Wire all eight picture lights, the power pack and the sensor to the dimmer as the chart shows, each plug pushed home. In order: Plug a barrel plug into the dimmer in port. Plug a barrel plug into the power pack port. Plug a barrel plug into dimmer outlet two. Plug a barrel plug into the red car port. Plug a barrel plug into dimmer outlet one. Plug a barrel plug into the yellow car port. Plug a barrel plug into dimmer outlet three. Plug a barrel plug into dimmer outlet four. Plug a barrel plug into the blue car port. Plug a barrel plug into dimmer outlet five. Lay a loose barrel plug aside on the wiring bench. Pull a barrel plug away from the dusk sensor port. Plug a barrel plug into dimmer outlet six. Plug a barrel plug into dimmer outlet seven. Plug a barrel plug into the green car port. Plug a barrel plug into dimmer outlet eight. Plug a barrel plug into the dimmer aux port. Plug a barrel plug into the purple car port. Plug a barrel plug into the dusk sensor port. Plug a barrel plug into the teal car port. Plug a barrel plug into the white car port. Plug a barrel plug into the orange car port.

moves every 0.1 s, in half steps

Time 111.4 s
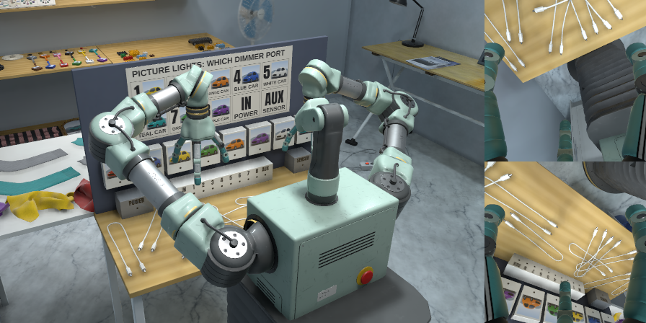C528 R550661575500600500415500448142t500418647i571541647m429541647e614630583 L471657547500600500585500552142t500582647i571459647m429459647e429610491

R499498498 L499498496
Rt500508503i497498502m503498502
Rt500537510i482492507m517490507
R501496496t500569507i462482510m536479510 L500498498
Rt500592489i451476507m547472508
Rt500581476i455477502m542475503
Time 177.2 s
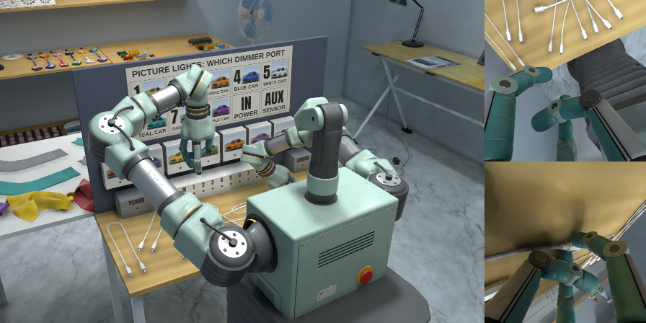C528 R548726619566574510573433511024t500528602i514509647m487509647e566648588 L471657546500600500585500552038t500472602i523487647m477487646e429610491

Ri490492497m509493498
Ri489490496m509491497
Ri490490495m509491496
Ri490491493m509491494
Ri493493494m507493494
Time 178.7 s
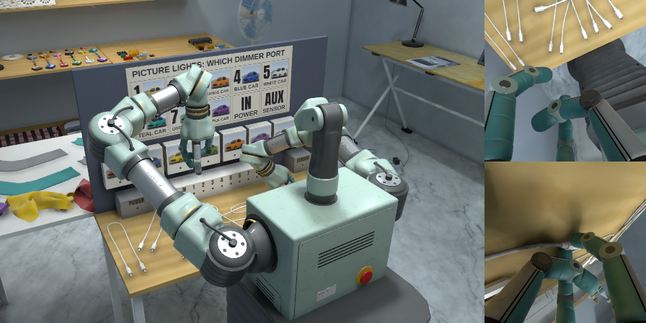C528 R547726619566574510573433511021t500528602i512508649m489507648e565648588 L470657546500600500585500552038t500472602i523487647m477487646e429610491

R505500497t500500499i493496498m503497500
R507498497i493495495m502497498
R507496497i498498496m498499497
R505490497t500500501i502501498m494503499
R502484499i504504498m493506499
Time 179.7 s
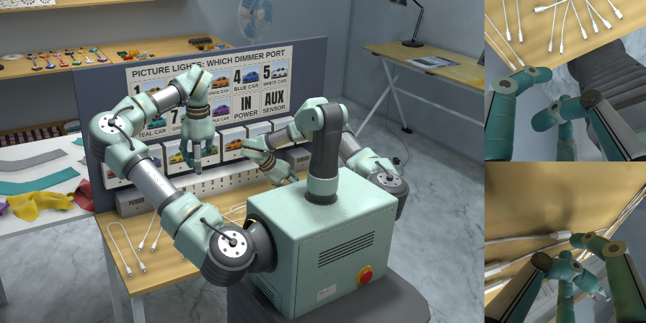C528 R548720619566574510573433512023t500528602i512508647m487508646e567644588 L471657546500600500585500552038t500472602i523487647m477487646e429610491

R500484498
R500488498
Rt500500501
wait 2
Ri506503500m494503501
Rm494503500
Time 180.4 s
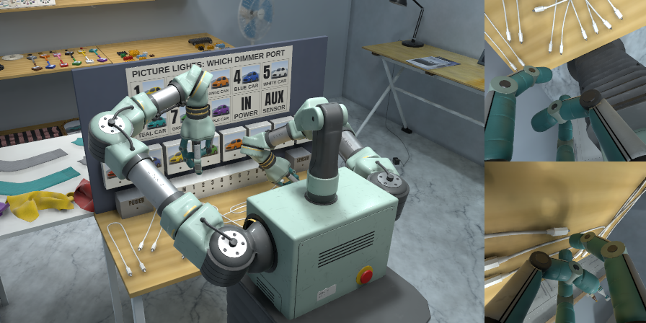C528 R548719619566574510573433512022t500528602i512508647m487507646e567642588 L471657546500600500585500552038t500472602i523487647m477487646e429610491

hold
hold
Rt500500499
hold
hold
Rt500500501
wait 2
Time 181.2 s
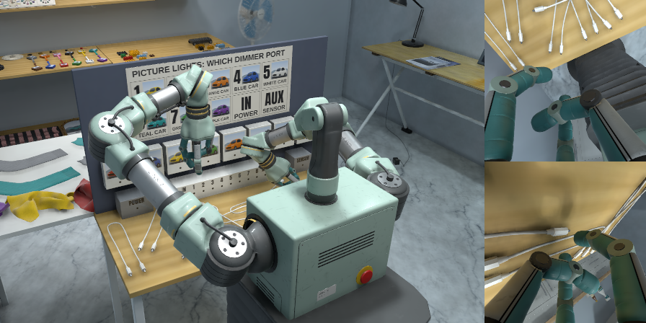C528 R548719619566574510573433512030t500528602i518510647m482510646e567642587 L471657546500600500585500552038t500472602i523487647m477487646e429610491

hold
R501498496500498500500
R501502496500494500500
R501506496500490500500
R501510494500488500500
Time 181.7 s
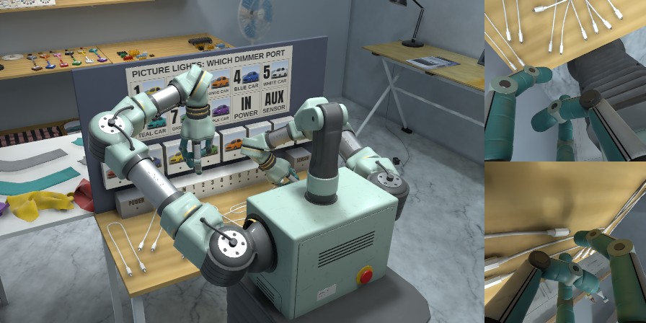C528 R548719619566574512573433514030t500528602i518510647m482510646e567642588 L471657546500600500585500552038t500472602i523487647m477487646e429610491

R501514494500488500500
R501516494502490500500
R501520496
R501520496
R500516498500498500500
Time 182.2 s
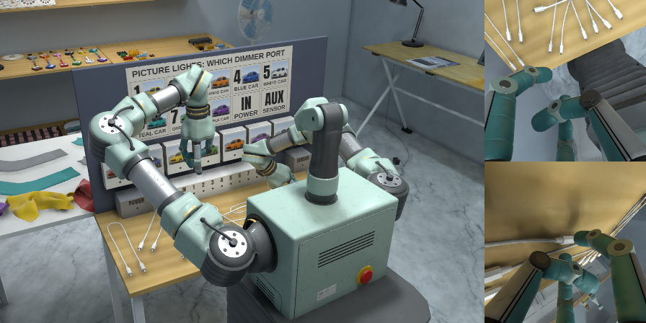C528 R548724618565574517572433518030t500528602i518510647m482510646e568645588 L471657546500600500585500552038t500472602i523487647m477487646e429610491

R499512498
R500510498
R500508498
hold
hold
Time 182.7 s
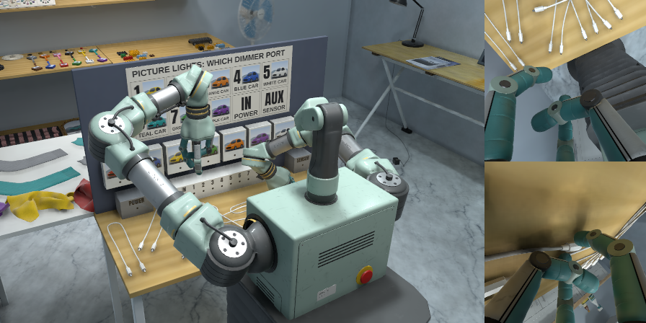C528 R548727618565574517572433519030t500528602i517511647m482510646e567647588 L471657546500600500585500552038t500472602i523487647m477487646e429610491

Ri501500500
Ri502500500m500500501
hold
Rm499500501
Ri499500500
Ri499500500
Rm498500500
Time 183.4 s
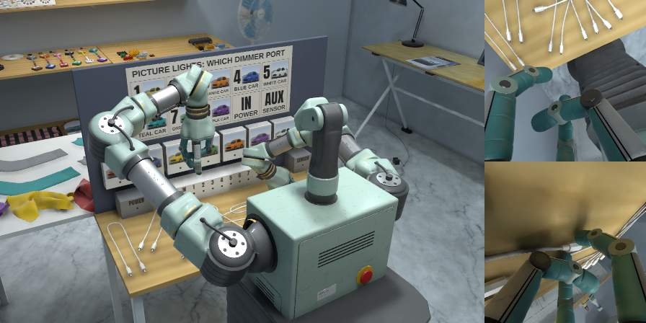C528 R547727618565574517572433519031t500528602i519511647m482511647e567647588 L470657546500600500585500552038t500472602i523487647m477487646e429610491

Ri492495500m497501500
Ri491495501m509494501
Rm509494501
Ri492493500
Ri493492500
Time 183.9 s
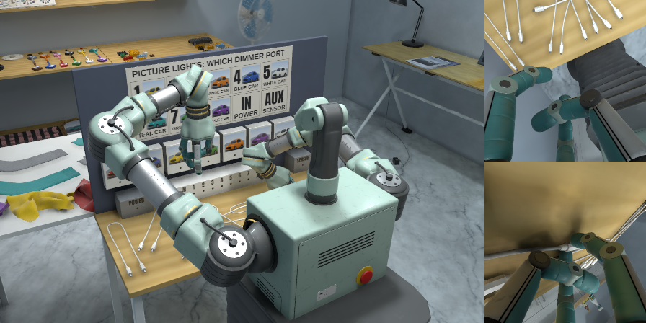C528 R547726618565574517572433518024t500528602i512509649m486509650e567646588 L470657546500600500585500552038t500472602i523487647m477487646e429610491

Ri492490498
hold
Ri495490497m504498498
Rm505498498
hold
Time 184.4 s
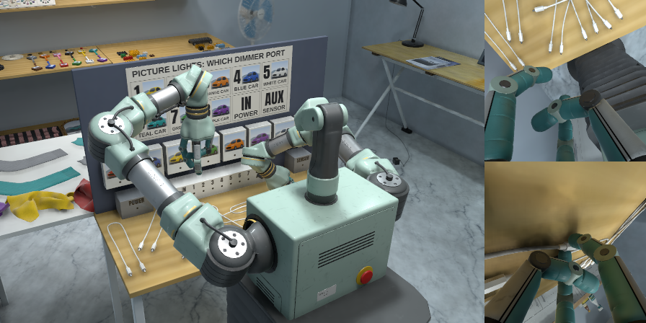C528 R547726618565574518572433518022t500528602i510507650m486508650e567646588 L470657546500600500585500552038t500472602i523487647m477487646e429610491

hold
hold
hold
Rm504499499
hold
Ri495490497
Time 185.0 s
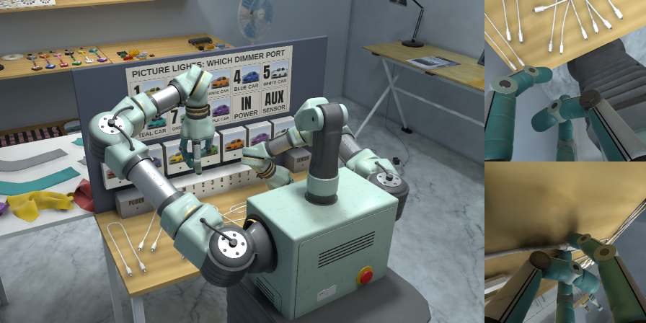C528 R547726618565574518572433518022t500528602i510507650m486508650e567646588 L470657546500600500585500552038t500472602i523487647m477487646e429610491

R503504497
hold
R503502497
R503500495i496490496
R503498495
R503498497i495490496
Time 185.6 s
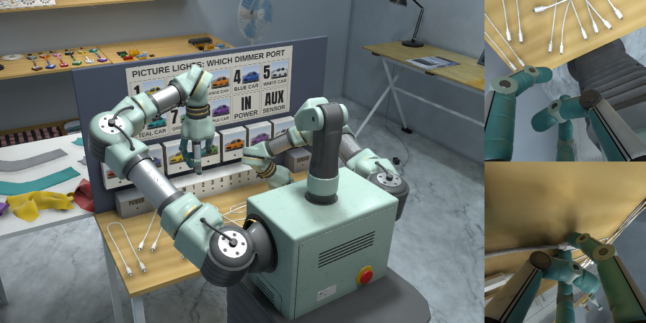C528 R548725618565574517572433518021t500528602i510505651m486507650e567646588 L471657546500600500585500552038t500472602i523487647m477487646e429610491

R501496496i494491496m504500498
R501496496i494493496
R501496496i494494497
R501496496i495496497m504499499
Ri495498498
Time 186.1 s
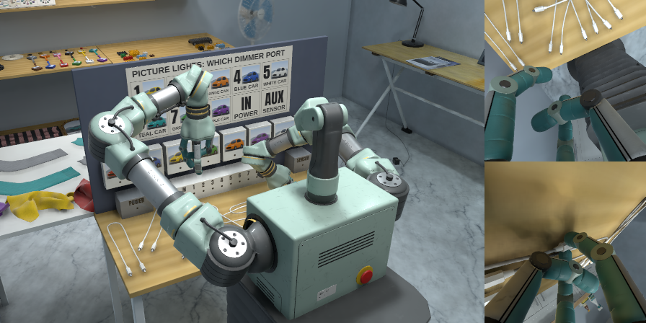C528 R548725618565574517572433518020t500528602i510501650m486508649e567645588 L471657546500600500585500552038t500472602i523487647m477487646e429610491

Ri495499498m503498499
Ri495500499
hold
Rm503498499
Rt500500499i495500498
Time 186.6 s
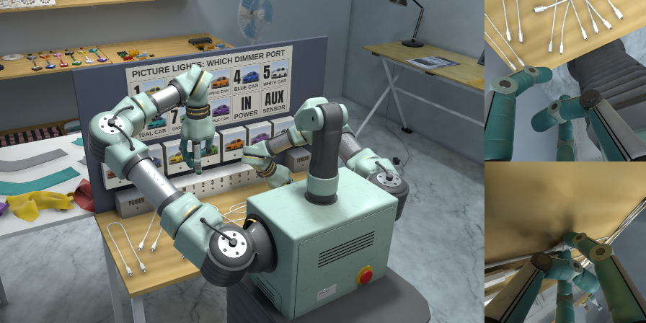C528 R547725618565574517572433519020t500528602i509502650m486507650e568645588 L470657546500600500585500552038t500472602i523487647m477487646e429610491

hold
Ri494499499m504498498
hold
hold
R500496498t500500501
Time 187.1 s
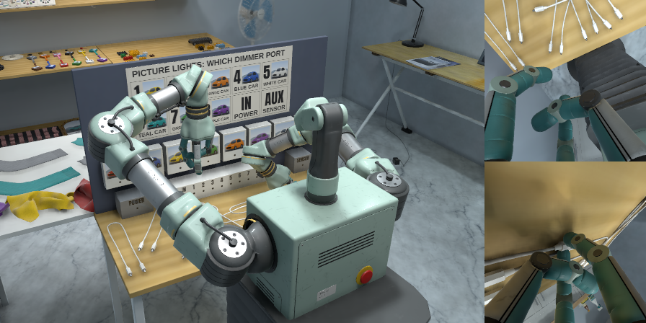C528 R547725618565574517572433519019t500528601i508501651m485506650e568645588 L470657546500600500585500552038t500472602i523487647m477487646e429610491

hold
R500494498
R500490498i494498498
R500488498i494497498
R500486498t500500499i493496497
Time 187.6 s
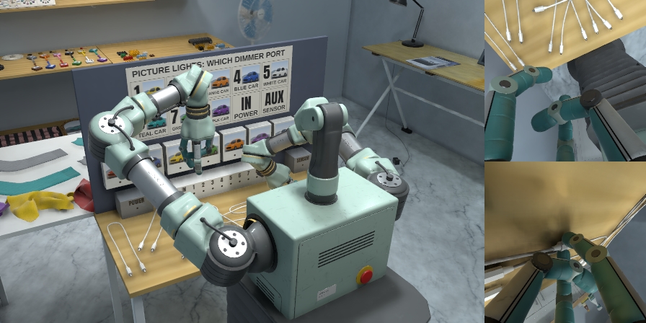C528 R547723618565574517572433519018t500528602i507499651m485506649e568644588 L471657546500600500585500552038t500472602i523487647m477487646e429610491

R502488499
R502488499
R502490499
R501492496
hold
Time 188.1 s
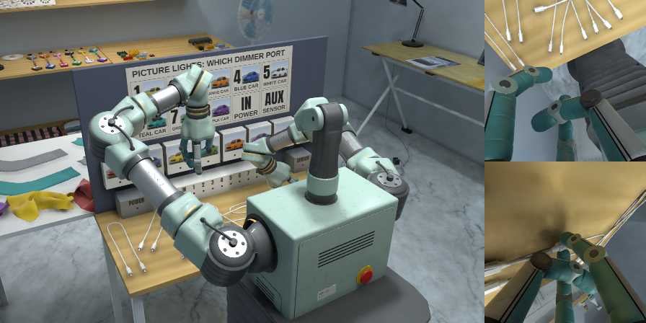C528 R548722618565574517572433519018t500528601i507497650m485506649e568643588 L471657546500600500585500552038t500472602i523487647m477487646e429610491

hold
hold
hold
hold
hold
hold
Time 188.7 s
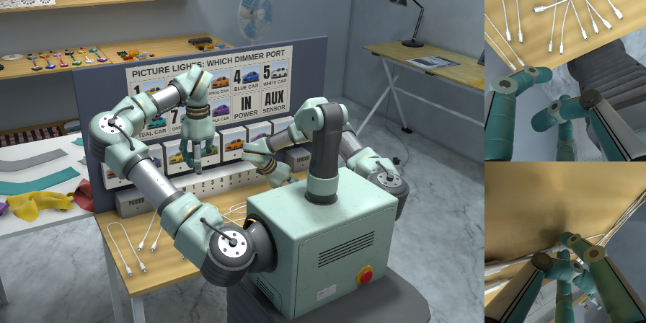C528 R548722618565574517572433519018t500528601i506497650m485506649e568643588 L471657546500600500585500552038t500472602i523487647m477487646e429610491

Rt500500499i501503499m510499495
Ri502505500
Rt500500501i503507500
Ri498506498
R500496498i494503498m505498498
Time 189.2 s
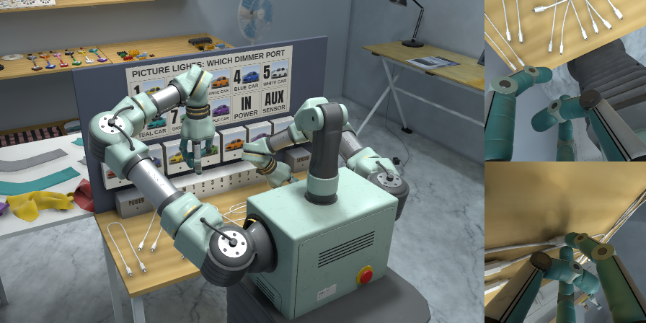C528 R548722618565574517572433519014t500528602i509503649m494505645e568643588 L471657546500600500585500552038t500472602i523487647m477487646e429610491

Ri498500498m502499499
Ri500500498
hold
Rt500500499i500501499
Rt500500498i500501499
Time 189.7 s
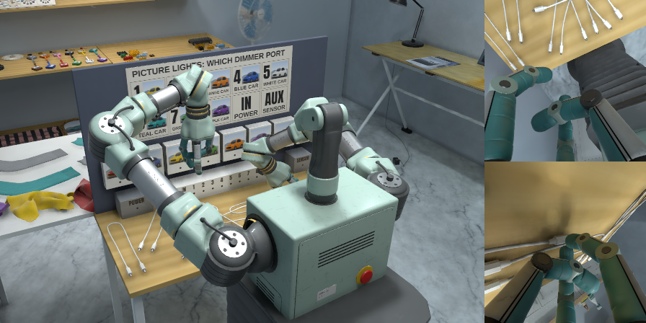C528 R547722618565574517572433519014t500528602i509504647m495505645e568643588 L471657546500600500585500552038t500472602i523487647m477487646e429610491

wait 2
Rt500500501
Ri507505500m492504501
Rt500500502m490505502
Rm490504502
Rm493502501
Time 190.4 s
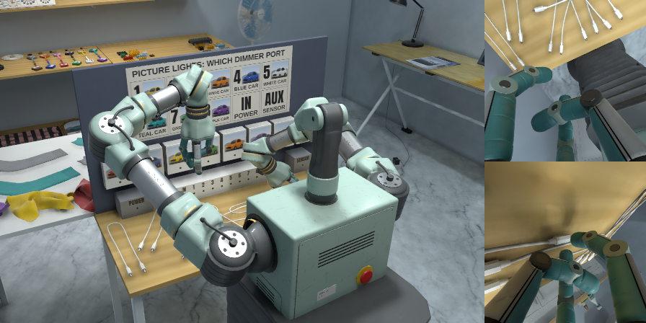C528 R547722618565574517572433519025t500528602i515508647m487509646e568643588 L471657546500600500585500552038t500472602i523487647m477487646e429610491

hold
Rt500500499
Rt500500498
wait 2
Rt500500501
hold
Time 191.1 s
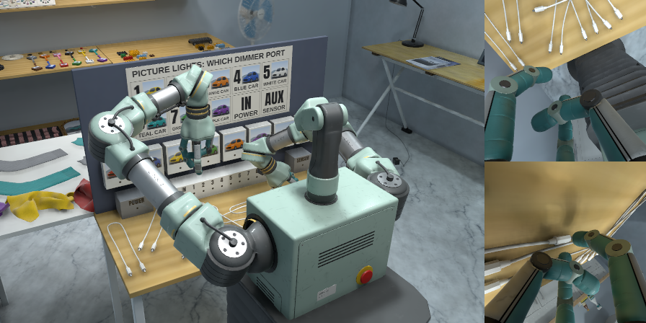C528 R547722618565574517572433519028t500528601i516509647m483509646e568643588 L471657546500600500585500552038t500472602i523487647m477487646e429610491

Rt500500502
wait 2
R501498496500496500500t500500499
R499500494500492500500t500500499
R500502492500486500500t500501500
R500504490500482500500t500500501
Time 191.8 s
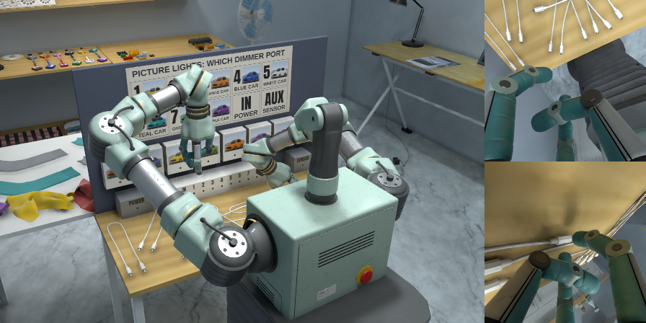C528 R547722617564574520571433522028t500529602i516509647m483509646e568643588 L471657546500600500585500552038t500472602i523487647m477487646e429610491

R500506490500482500500
R500508492500484500500
R501510494500490500500
R502512499500494500500t500500499
R502512500
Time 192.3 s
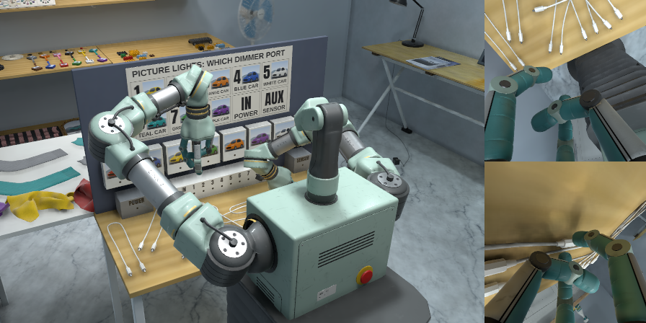C528 R547725616562574526568433529028t500528602i516509647m483509646e570643588 L471657546500600500585500552038t500472602i523487647m477487646e429610491

R500510500e496520501
Rt500500501
R500502498t500500501
hold
hold
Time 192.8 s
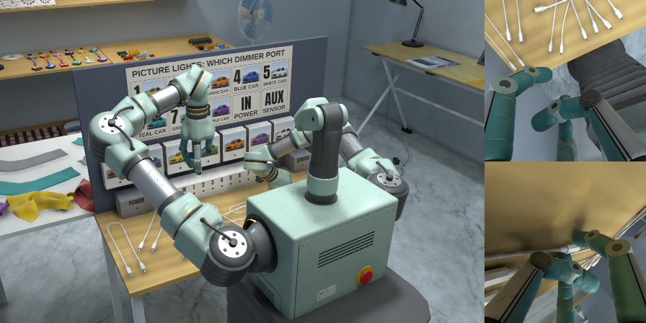C528 R547726617561574527568433530028t500528603i516509647m483509646e570645588 L471657546500600500585500552038t500472602i523487647m477487646e429610491

R500498498t500500499
Ri501501499
hold
Ri502501499
Rt500500501i501500501m500501501
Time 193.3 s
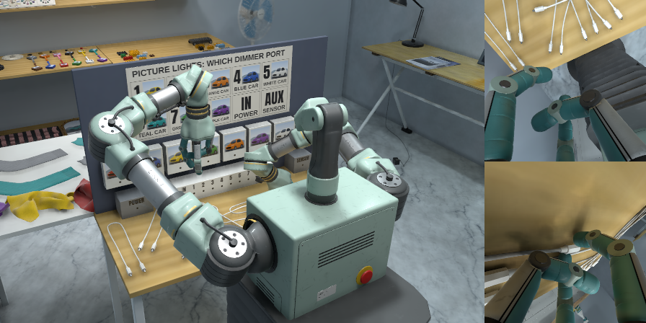C528 R547727617561574527568433530029t500528602i517510646m483509646e570645588 L471657546500600500585500552038t500472602i523487647m477487646e429610491

Ri500500501
Rm501501501
Rt500500499i497498500m503498500
Rt500500499i497498500m503498500
Rm502497500
